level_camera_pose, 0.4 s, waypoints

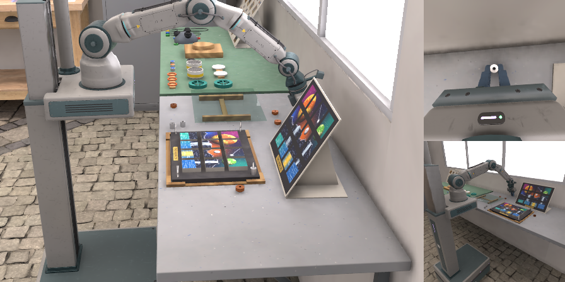R 355 788 1930, 41 91 3, 8 0 -100, 16. Base. Camera 822, 0 41 91, 100 0 0
R589697733541591503508500400016 B500500500

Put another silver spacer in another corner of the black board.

R577680729540591510525500403010
